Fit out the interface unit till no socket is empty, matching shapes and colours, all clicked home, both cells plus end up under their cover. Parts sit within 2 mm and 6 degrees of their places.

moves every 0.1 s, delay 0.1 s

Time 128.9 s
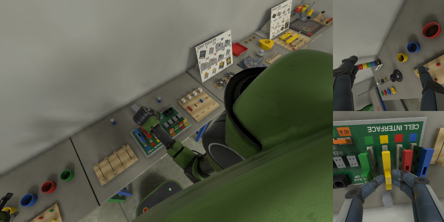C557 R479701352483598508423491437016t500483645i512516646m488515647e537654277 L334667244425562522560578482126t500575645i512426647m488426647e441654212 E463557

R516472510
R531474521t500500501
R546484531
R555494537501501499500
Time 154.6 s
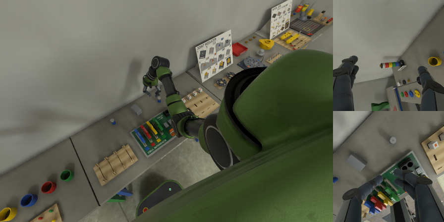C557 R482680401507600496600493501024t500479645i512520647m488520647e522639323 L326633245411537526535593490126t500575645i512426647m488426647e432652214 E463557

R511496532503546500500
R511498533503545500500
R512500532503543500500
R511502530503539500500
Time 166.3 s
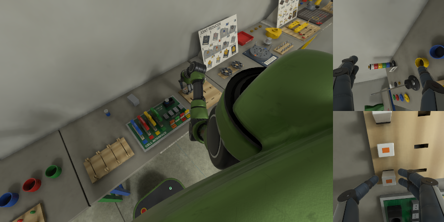C557 R535688416502600497561497421042t500470646i512529647m488529646e541644318 L326633246411537526535593490126t500575645i512426647m488426647e432652214 E463557

Rt500512500i500488500m500489501
R500498498t500512500i500488500m500488500
Rt500504499i500496499m500496499
Rt500514494i500489496m500490496
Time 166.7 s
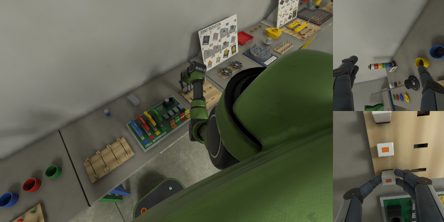C557 R535688416502600498561497421024t500479646i512520648m488520647e541644318 L326633246411537526535593490126t500575645i512426647m488426647e432652214 E463557

Rt500524488i500482492m500483493
Rt500526487i500479491m500480492
R500497499t500526487i500477490m500479491
R499489498m500478491
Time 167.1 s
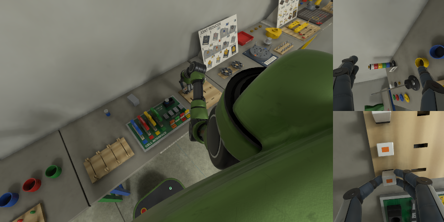C557 R535688416502600497561497421022t500482644i512520647m488520646e541644317 L326633246411537526535593490126t500575645i512426647m488426647e432652214 E463557

R497480495
R490474484
R483472471
R474474458499500499500
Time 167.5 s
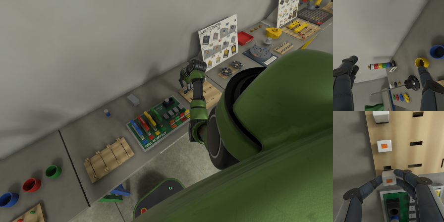C557 R533682413502600498561497421021t500482644i512520647m488520646e540644317 L326633245411537526535593490126t500575645i512426647m488426647e432652214 E463557

R469476449
R466480445
R465485443498500500500
R464491443
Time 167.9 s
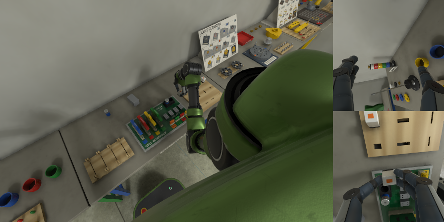C557 R524675398503600497561496421021t500482644i512520647m488520646e538649307 L326633246411537526535593490126t500575645i512426647m488426647e432652214 E463557

R463497443498500499500
R463501443
R465504444
R468507448498500500500
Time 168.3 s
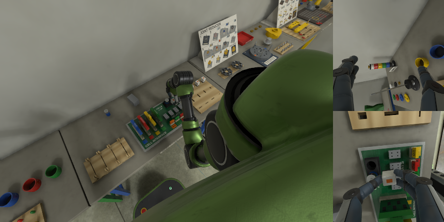C557 R512674380504600496561494421021t500482644i512520647m488520646e536653293 L326633246411537526535593490126t500575645i512426647m488426647e432652214 E463557

R473510455
R480514467
R487517479
R494515489
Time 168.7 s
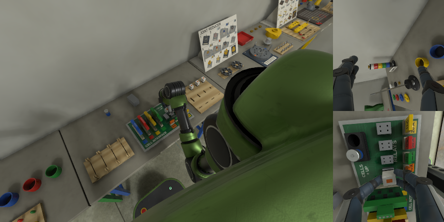C557 R503677366505600495561493421021t500482644i512520647m488520646e537654281 L326633246411537526535593490126t500575645i512426647m488426647e432652214 E463557

R498510496
hold
hold
hold
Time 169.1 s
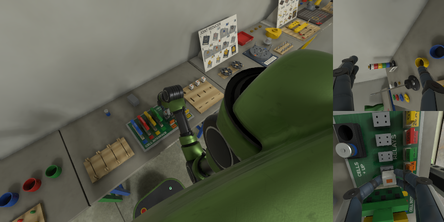C557 R502681365505600494561493421021t500482644i512520647m488520646e538654278 L326633246411537526535593490126t500575645i512426647m488426647e432652214 E463557

R501500499
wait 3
R500501501500501499500
R500503502500502499500
R500507503
R501510502500502500500
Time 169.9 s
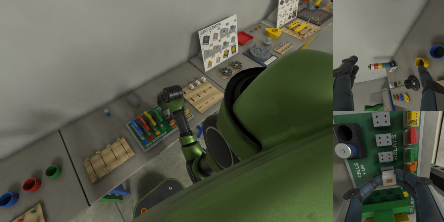C557 R502681365505600494560492420021t500482644i512520647m488520646e538654278 L326633246411537526535593490126t500575645i512426647m488426647e432652214 E463557

R501513500t500524488i500476489
R501515499
R501514499
R501510500
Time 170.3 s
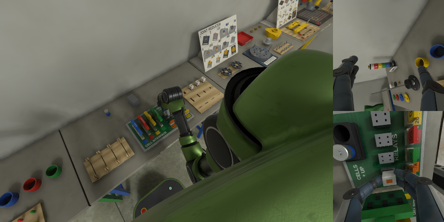C557 R502684366505600494558492419021t500482644i512519646m488520646e538654279 L326633246411537526535593490126t500575645i512426647m488426647e432652215 E463557

R501503500
R501499500t500525488i500478491
R501498500
hold
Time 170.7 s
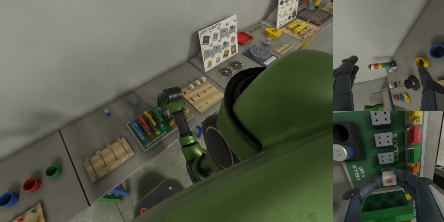C557 R502684366505600494558492419021t500482643i512520646m488520646e538654278 L326633246411537526536593490126t500575645i512426647m488426647e432652215 E463557

hold
R501499500501500500500
hold
hold
hold
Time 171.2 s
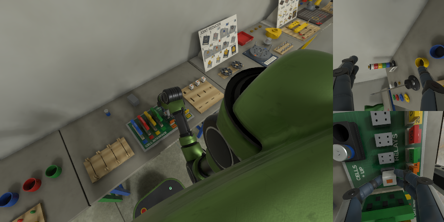C557 R502684366505600494558492419021t500482643i512520646m488520646e538654278 L326633246411537526535593490126t500575645i512426647m488426647e432652214 E463557

Rt500513495i500488496m500489496
Rt500499500i500499500m500499500
Rt500499500i500501500m500501500
Rt500498500i500502500m500502500
Rt500497500i500503500m500503500
R501498500t500494501i500505500m500505500
R501487499t500494501i500505500
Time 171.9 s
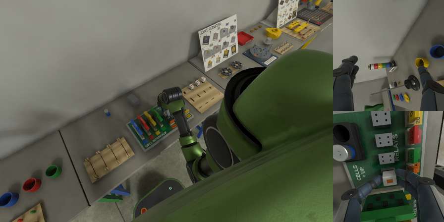C557 R502684366505600495558492419029t500478644i512524647m488524647e538654278 L326633246411537526535593490126t500575645i512426647m488426647e432652214 E463557

R502476501t500495501
R511470513t500497501
R522472528t500498501
R533480543
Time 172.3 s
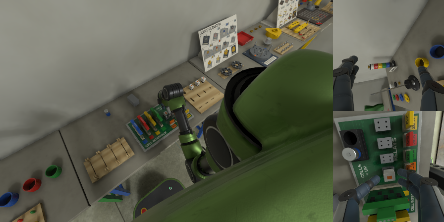C557 R503677368505600495559493419039t500472645i512528647m488528647e537654280 L326633246411537526535593490126t500575645i512426647m488426647e432652214 E463557

R540489551500499500500t500499500
R543497555501499501500
R545501556
R545504556501499501500
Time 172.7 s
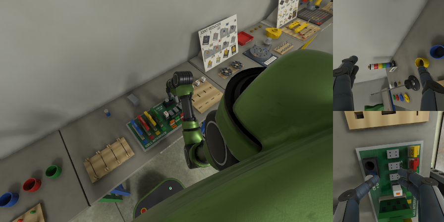C557 R515674384504600495559493420040t500471645i512528647m488528647e536653293 L326633246411537526535593490126t500575645i512426647m488426647e432652214 E463557

R546504556501499501500
R545505556502499501500
R545505557
R544506557
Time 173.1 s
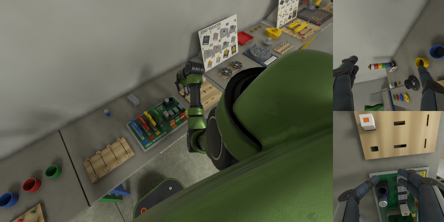C557 R530676402503600495560494420040t500471645i512528647m488528647e538649307 L326633246411537526535593490126t500575645i512426647m488426647e432652214 E463557

R543506556502499501500
R539511550
R533517542
R522524528
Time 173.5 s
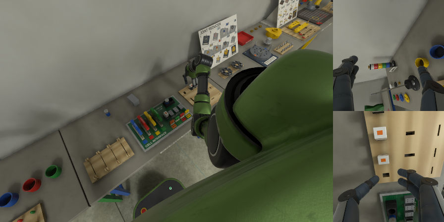C557 R543679420502600496561496421040t500471645i512528647m488528647e543641322 L326633246411537526535593490126t500575645i512426647m488426647e432652214 E463557

R511527514
R504522504
R500514499
hold
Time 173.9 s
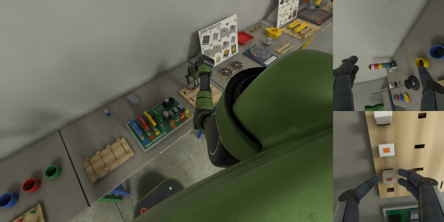C557 R547687425502600497561496421040t500471645i512528647m488528647e546638327 L326633245411537526535593490126t500575645i512426647m488426647e432652214 E463557

hold
hold
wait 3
Rt500508500i500492500m500491500
R501499498t500512500i500488500m500488500
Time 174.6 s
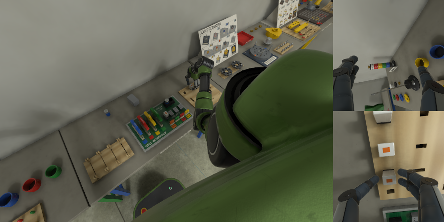C557 R547688425502600497561496421040t500471645i512528647m488528647e545638327 L326633246411537526535593490126t500575645i512426647m488426647e432652214 E463557

Rt500511500i500488500m500489500
Rt500507498i500495498m500494498
Rt500516493i500488495m500488495
Rt500526486i500481491m500481491
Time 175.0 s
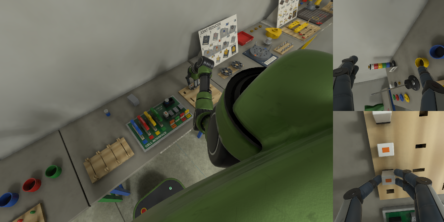C557 R547688425502600497561496421024t500479646i512520647m488520647e546638327 L326633246411537526535593490126t500575645i512426647m488426647e432652214 E463557

Ri500480492m500480491
R500497499i500479491m500478491
R499489497i500478491
R496480494
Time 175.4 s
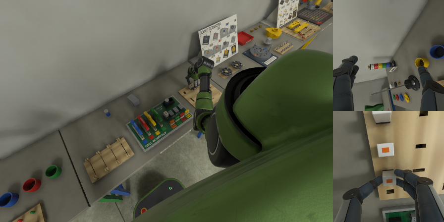C557 R547688425502600497561496421021t500482644i512520646m488520646e546638327 L326633245411537526535593490126t500575645i512426647m488426647e432652214 E463557

R487476482
R478477468
R469483454499500499500
R464487447
